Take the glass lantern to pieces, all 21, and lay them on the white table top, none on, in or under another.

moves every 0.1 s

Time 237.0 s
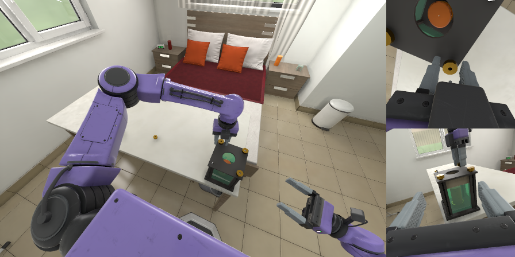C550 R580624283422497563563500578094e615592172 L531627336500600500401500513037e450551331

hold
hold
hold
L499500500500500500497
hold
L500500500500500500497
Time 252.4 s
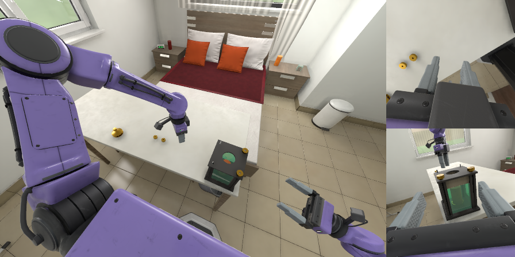C550 R580624283422497563563500578094e615592172 L485632346499600500532500405040e429524314

L527478481500522500500
L526478481500522500500
L526478480499522500500
L526479479499522500500
L528479478499522500500e507498500
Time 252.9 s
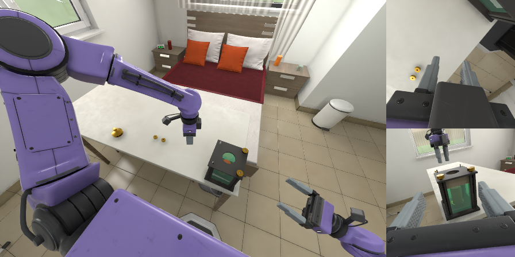C550 R580624283422497563563500578094e615592172 L497622337499600500498500400040e432521312

L529480478500522499500
L531484478500522499500
L532488477500522500500
L534493474499523500500
L536497472499522500500
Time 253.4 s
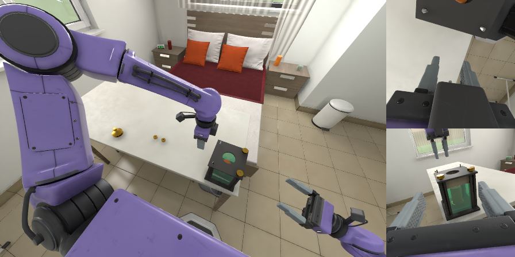C550 R580624283422497563563500578094e615592172 L511615327499600500463500407040e439520312

L538500471499522499500e530505506
L538502471500522499500e531506506
L537502470500522499500e531507504
L535502468500522500500e532506502
L535501469499522499500
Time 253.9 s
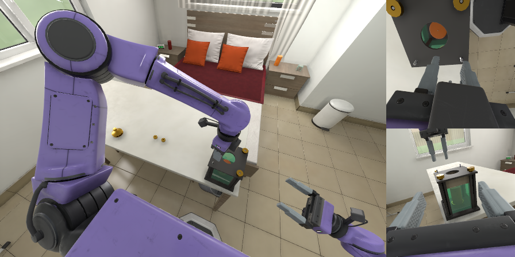C550 R580624283422497563563500578094e615592172 L526615315499600500436499423040e454522314

L535502470499522499500
L535508471500520499500
L535515473500517499500
L528518480500511499500
L518517488
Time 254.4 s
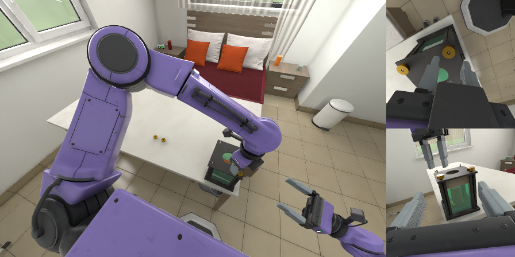C550 R580624283422496563563500578094e615592172 L543620301499600500415499447040e470527313

L508511495
hold
L499501500500500500500
hold
L500500500
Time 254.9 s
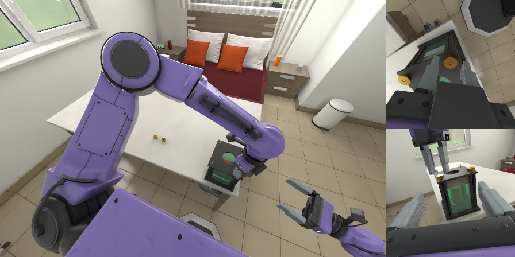C550 R580624283422497563563500578094e615592172 L545623299499600500414499449040e473528313

hold
L500501500
L500503500500500500497
L500507500
L500509500
